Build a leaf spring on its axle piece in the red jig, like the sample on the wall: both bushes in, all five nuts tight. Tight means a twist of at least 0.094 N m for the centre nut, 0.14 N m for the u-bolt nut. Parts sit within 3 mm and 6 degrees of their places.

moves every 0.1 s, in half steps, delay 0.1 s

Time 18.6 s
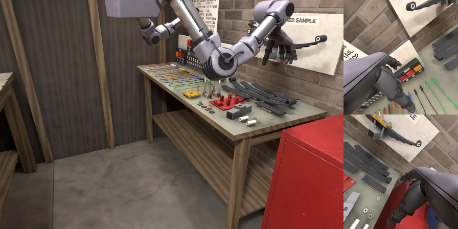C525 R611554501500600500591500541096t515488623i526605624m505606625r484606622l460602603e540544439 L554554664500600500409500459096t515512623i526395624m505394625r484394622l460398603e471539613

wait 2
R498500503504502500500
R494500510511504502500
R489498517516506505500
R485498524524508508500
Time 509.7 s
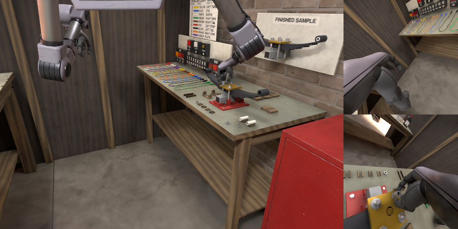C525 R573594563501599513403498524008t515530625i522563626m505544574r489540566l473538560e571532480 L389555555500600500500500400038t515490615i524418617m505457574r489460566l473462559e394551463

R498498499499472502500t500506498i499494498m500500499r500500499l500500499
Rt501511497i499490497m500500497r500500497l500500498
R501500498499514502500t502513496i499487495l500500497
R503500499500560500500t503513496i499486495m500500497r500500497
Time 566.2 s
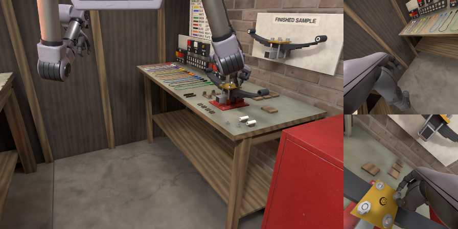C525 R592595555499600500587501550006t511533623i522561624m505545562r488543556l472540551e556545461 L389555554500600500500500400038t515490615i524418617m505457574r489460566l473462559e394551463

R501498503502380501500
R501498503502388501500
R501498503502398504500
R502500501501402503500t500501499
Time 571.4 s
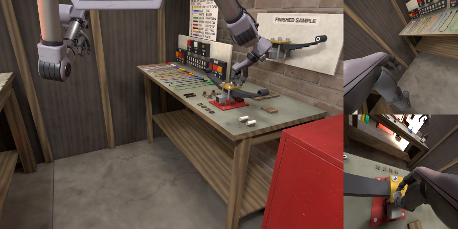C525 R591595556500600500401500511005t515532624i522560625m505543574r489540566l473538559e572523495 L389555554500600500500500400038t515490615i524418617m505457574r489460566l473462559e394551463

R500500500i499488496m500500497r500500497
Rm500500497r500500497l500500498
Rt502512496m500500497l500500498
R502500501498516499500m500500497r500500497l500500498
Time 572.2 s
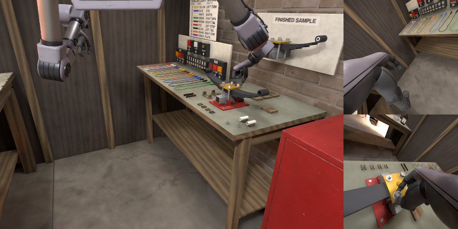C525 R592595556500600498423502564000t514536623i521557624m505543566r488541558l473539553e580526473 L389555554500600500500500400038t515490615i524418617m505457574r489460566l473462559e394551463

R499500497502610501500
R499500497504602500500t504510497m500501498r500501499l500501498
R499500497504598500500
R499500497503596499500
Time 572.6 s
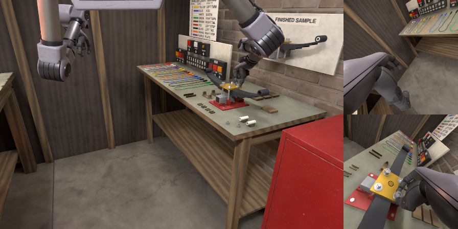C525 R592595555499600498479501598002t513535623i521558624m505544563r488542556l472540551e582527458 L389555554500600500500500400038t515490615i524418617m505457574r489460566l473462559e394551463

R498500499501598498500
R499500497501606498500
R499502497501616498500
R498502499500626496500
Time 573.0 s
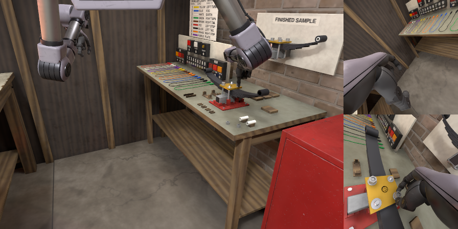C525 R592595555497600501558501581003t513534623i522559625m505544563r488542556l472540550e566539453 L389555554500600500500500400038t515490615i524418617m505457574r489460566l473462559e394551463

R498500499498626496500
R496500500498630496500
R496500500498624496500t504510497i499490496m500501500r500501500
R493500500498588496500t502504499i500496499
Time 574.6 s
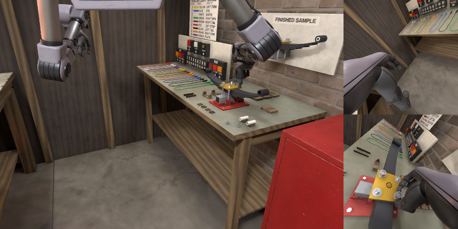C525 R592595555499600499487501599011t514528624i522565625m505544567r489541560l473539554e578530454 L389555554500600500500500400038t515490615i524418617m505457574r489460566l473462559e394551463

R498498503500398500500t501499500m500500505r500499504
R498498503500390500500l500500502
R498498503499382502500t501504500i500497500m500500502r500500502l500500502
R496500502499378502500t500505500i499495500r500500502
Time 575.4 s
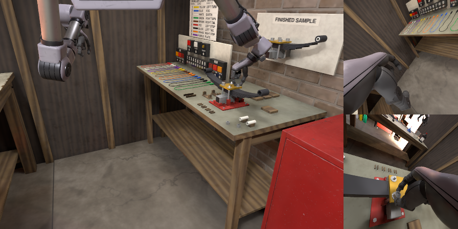C525 R591595556500600500401500511006t515532624i522561626m505544574r489540566l473538559e573523495 L389555554500600500500500400038t515490615i524418617m505457574r489460566l473462559e394551463

R502502501498522499500t502514496i499486495
R504502500498570499500m500500497r500500497
R506502499500606500500t502514496i499487495m500500497r500500497l500500498
R502500497502616501500m500500497l500500498
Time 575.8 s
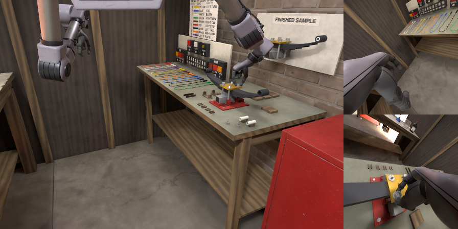C525 R592595556501600498414502551003t514534624i522560625m505544570r489540562l473538556e578526479 L389555554500600500500500400038t515490615i524418617m505457574r489460566l473462559e394551463

R502500497502614501500t503513496m500500497r500500497l500500498
R500502496502608501500m500500497r500500497l500500498
R499502497504602500500
R499502497504600500500t504513496m500500497r500501497l500501498
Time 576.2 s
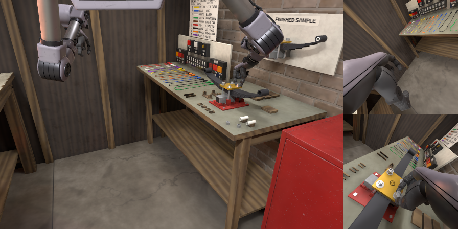C525 R592595556499600498473502596003t513534624i522559625m505544566r489540559l473538554e581527458 L389555554500600500500500400038t515490615i524418617m505457574r489460566l473462559e394551463

R498502499503598499500
R498502499501600498500
R498502499501610498500m500501498r500501499l500501499
R499502497501620498500
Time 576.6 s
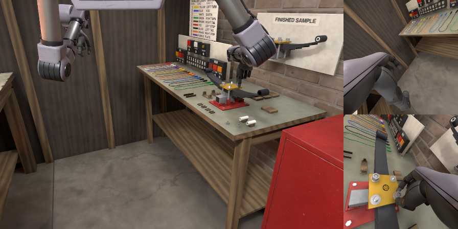C525 R592595555498600500534501594003t513534624i522559625m505544564r488541557l473539552e574534452 L389555554500600500500500400038t515490615i524418617m505457574r489460566l473462559e394551463

R497502498499626497500
R497502498499630497500t505513496r500502499l500501499
R494502498498628496500
R496500500498618496500t504510497i499490497r500501500
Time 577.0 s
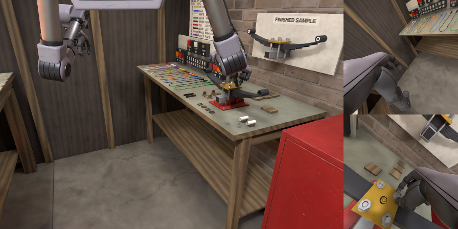C525 R592595554498600502597501522004t514534624i522559625m505545563r488543555l472540551e551546467 L389555554500600500500500400038t515490615i524418617m505457574r489460566l473462559e394551463

R496500500497576498500t501503499i500497499r500499501
R498500499498534499500t499500500i500501500l500499501
Rt500499500
Rt500499500
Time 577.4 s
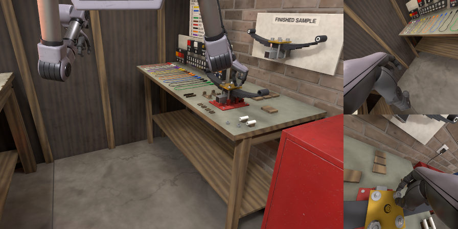C525 R591595554500600502599501488006t513533624i522561625m505545563r488542556l472539552e546546476 L389555554500600500500500400038t515490615i524418617m505457574r489460566l473462559e394551463

Rt500499500i500501500
Rt500497500i500503500
Rt500496500i500504500
Rt501496500i500502500m500500502r500499501l500500501
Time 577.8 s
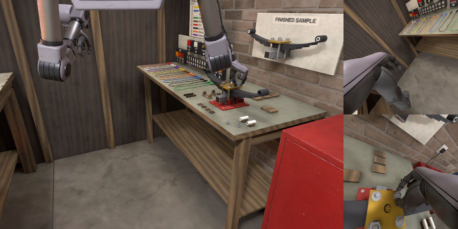C525 R591595554500600502599500488010t513530624i522564625m505545563r488542556l472539552e546546477 L389555554500600500500500400038t515490615i524418617m505457574r489460566l473462559e394551463

R500496500i500501500m500499505r500499505l500499504
R494478494500498500500t502499500m500498507r500498506l500499505
R488462481500494500500i500501500m500499508r500499506l500499505
R478470441498484499500m500500506r500499505l500499504
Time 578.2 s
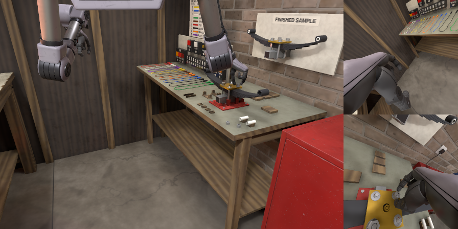C525 R591592554500600502599500489012t514528624i522565625m505543569r489540561l473538556e546546476 L389555555500600500500500400038t515490615i524418617m505457574r489460566l473462559e394551463

R465488405498476499500
R456500382497470501500m500500502r500500502
R452504380497468501500
R453504383498468499500
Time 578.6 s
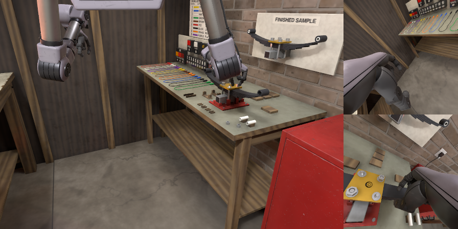C525 R582589531501600500600499510012t515527624i522566625m505543574r489540565l473537559e548547447 L389555554500600500500500400038t515490615i524418617m505457574r489460566l473462559e394551463

R452504378500466500500
R452502373499466502500
R455508377499468502500
R456538394499474502500
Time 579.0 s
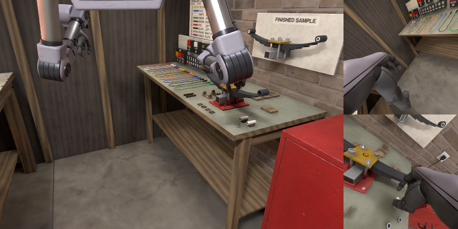C525 R572590506501600500594499533012t515527624i522566625m505543574r489540566l473537559e546538415 L389555554500600500500500400038t515490615i524418617m505457574r489460566l473462559e394551463

R464574418499480502500
R479602454499488502500
R493608481
R499586497
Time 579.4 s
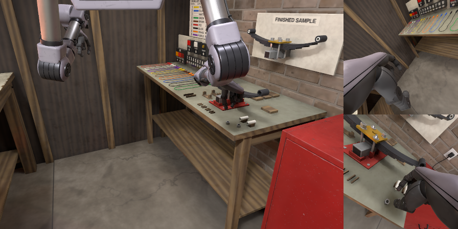C525 R567609494501600499591500542012t515527624i522566625m505543574r489540566l473537559e537535407 L389555554500600500500500400038t515490615i524418617m505457574r489460566l473462559e394551463

R498556499
R500528500
hold
R502502501
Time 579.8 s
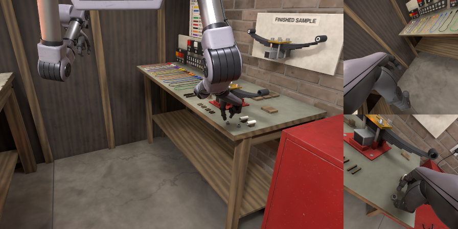C525 R567616494500600499591500542012t515527624i522566625m505543574r489540566l473537559e535537409 L389555554500600500500500400038t515490615i524418617m505457574r489460566l473462559e394551463

hold
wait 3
R503512499
R504522498
R503526499
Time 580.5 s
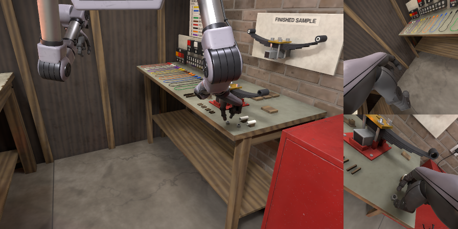C525 R567617494500600499591500542012t515527624i522566625m505543574r489540566l473537559e535537409 L389555554500600500500500400038t515490615i524418617m505457574r489460566l473462559e394551463

R500520500
R500512500
hold
hold
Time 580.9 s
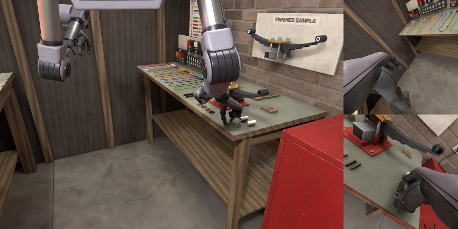C525 R567621494500600499591500542012t515527624i522566625m505543574r489540566l473537559e535538411 L389555554500600500500500400038t515490615i524418617m505457574r489460566l473462559e394551463

hold
R500504500
R498508499
R498508499
R499506502
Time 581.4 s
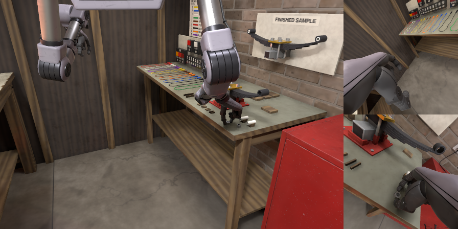C525 R567622494500600499591500542012t515527624i522565625m505543574r489540566l473537559e535539411 L389555554500600500500500400038t515490615i524418617m505457574r489460566l473462559e394551463

R500500500
hold
Ri500501500
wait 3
Rt500502500i500499500
Rt500504500i499496500
hold
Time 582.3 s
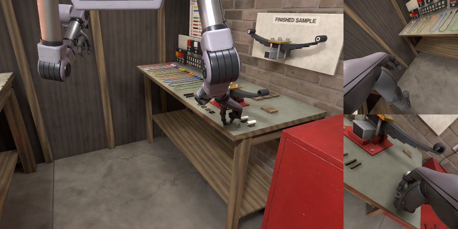C525 R567622494500600499591500542012t515528624i522566625m505543574r489540566l473537559e535539411 L389555554500600500500500400038t515490615i524418617m505457574r489460566l473462559e394551463

Rt500504500i499496500
Rt500503500i499496500
Rt500503500i499496500
Rt500499500i500497500
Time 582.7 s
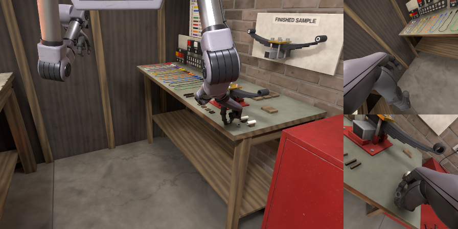C525 R567622494500600499591500542006t515532624i522561626m505543574r489540566l473537559e535539411 L389555554500600500500500400038t515490615i524418617m505457574r489460566l473462559e394551463

Rt501504499i500496499
Rt501510497i499491496m500500497r500501498l500500498
Rt502515496i499487495r500500497
Rt502514496i499488495m500500497l500500497
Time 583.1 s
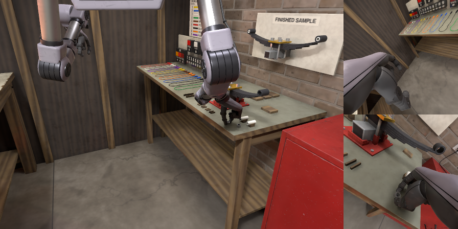C525 R567622494500600499591500542004t514533624i522559625m505543572r489540565l473537558e535539411 L389555554500600500500500400038t515490615i524418617m505457574r489460566l473462559e394551463

Rt503514496i499488496m500500497r500500497
Rm500500497r500500497l500500498
Rm500500497l500500498
R500492500i499487495m500500497r500500497l500500498
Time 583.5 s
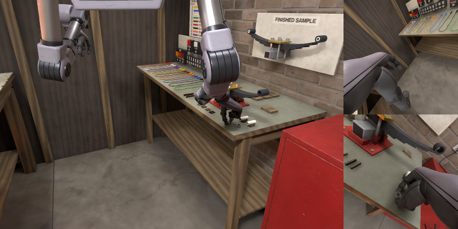C525 R567622494500600499591500542003t514534624i522559625m505543569r489540561l473537556e535539411 L389555554500600500500500400038t515490615i524418617m505457574r489460566l473462559e394551463

R500468500
R502438501m500500497r500501497l500501498
R503406499
R504386505500498500500
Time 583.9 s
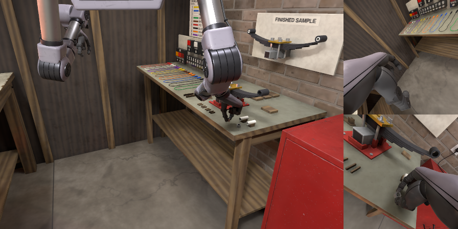C525 R567613494500600500591500542003t514534624i522559625m505543565r488541558l473538553e538535407 L389555554500600500500500400038t515490615i524418617m505457574r489460566l473462559e394551463

R505376518500490500500m500501498r500501499l500501498
R510384537500476500500
R516416562500452500500
R521454584500434500500
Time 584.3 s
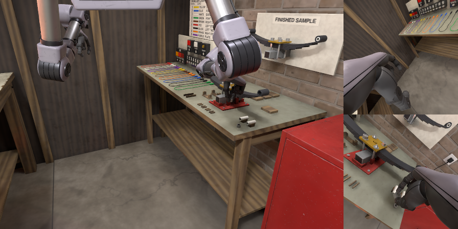C525 R569589499500600500585500552003t514534624i522559625m505544563r488542556l472539551e554528406 L389555554500600500500500400038t515490615i524418617m505457574r489460566l473462559e394551463

R524482593500424500500
R523494595500422500500
R522500597500422500500
R521502598502424501500
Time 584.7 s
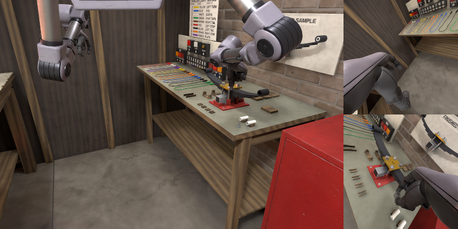C525 R574586518501600499546500589004t514534624i522559625m505544563r488542556l472539551e580518420 L389555554500600500500500400038t515490615i524418617m505457574r489460566l473462559e394551463

R523500599501424503500
R527498600502424501500
R527498595502428501500
R526502590502430501500
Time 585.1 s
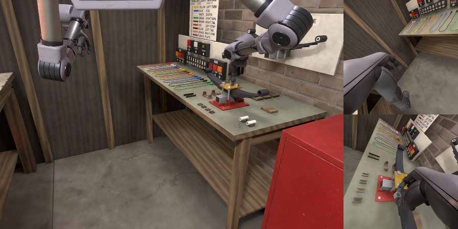C525 R578586538500600499494501600004t514534624i522559625m505544563r488542556l472539551e589516438 L389555555500600500500500400038t515490615i524418617m505457574r489460566l473462559e394551463

R525500591500428500500
R521500591500428500500
R521496594502426501500
R523494588502428501500
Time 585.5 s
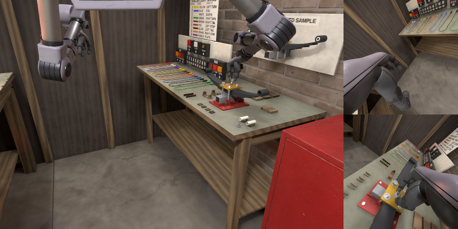C525 R584586557500600499446501584004t514534624i522559625m505544563r488542556l472539551e583525463 L389555555500600500500500400038t515490615i524418617m505457574r489460566l473462559e394551463

R516502569502444501500
R504514543500464500500
R500518514499484497500
R501510506
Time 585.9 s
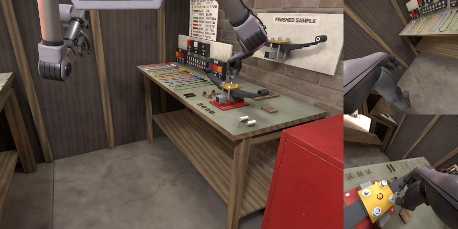C525 R586588569499600500420499560004t514534624i522559625m505544563r488542556l472539551e575527484 L389555555500600500500500400038t515490615i524418617m505457574r489460566l473462559e394551463

Rt505513496r500501499l500501500
R501502503500500500500
hold
hold
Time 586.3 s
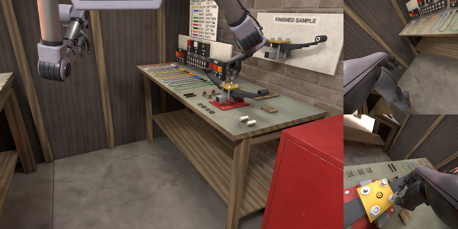C525 R586589569500600500420500560004t515533624i522559625m505544563r488543556l472540551e574527485 L389555554500600500500500400038t515490615i524418617m505457574r489460566l473462559e394551463

hold
R500502500
R500506500
R498510499498500499500
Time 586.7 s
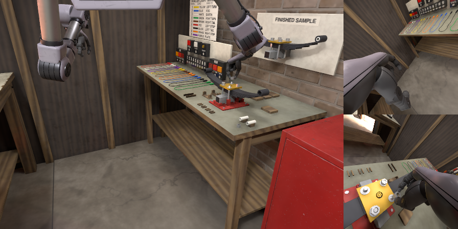C525 R586589569500600500420500560004t515533624i522559625m505544563r488543555l472540551e574527485 L389555554500600500500500400038t515490615i524418617m505457574r489460566l473462559e394551463

R498510499
R498510499497500501500t502514495
R500512500
R499512502
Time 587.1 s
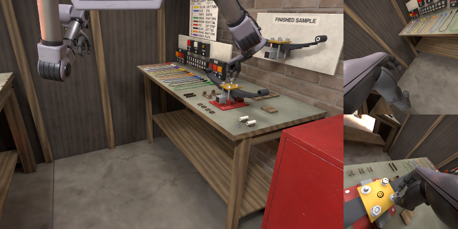C525 R586591569500600499420501560004t515533624i522559625m505544563r488543555l472540551e573527487 L389555554500600500500500400038t515490615i524418617m505457574r489460566l473462559e394551463

R499512502
R498508499
hold
hold
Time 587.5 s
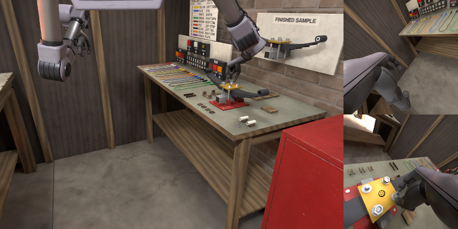C525 R586593569500600499420501560004t514533624i522559625m505544563r488543555l472540551e572527487 L389555554500600500500500400038t515490615i524418617m505457574r489460566l473462559e394551463

hold
R502502501501544498500
R504500500501590498500
R500500496502610501500
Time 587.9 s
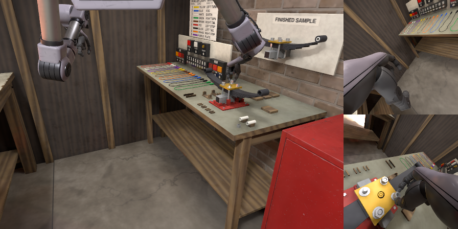C525 R586593569500600498433501575004t514533624i521559625m505544563r488543555l472540551e573529484 L389555555500600500500500400038t515490615i524418617m505457574r489460566l473462559e394551463

R499502497502612501500
R498502496503610499500
R497502498503610499500
R498502499501610498500
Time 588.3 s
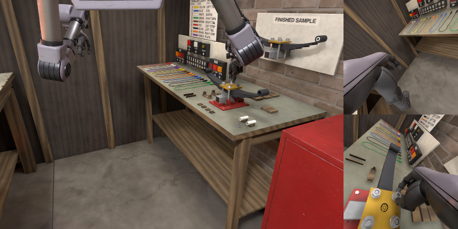C525 R586593568499600499515501599004t514533624i521559625m505544563r488543555l472540551e566539465 L389555554500600500500500400038t515490615i524418617m505457574r489460566l473462559e394551463

R498502499501620498500
R497500498501624498500
R497502498499626497500
R497502501498626499500
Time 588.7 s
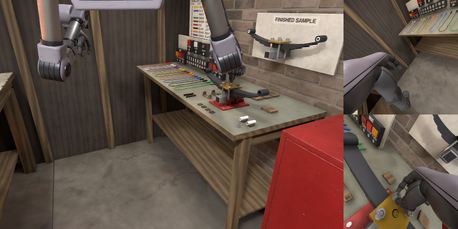C525 R586593567498600501585501553003t513533624i521559625m505544563r488543555l472540551e549546473 L389555554500600500500500400038t515490615i524418617m505457574r489460566l473462559e394551463

R494500501498626499500t505514496
R493500500498628499500
R492500502497628498500
R493498503497612498500t504509498i499492497
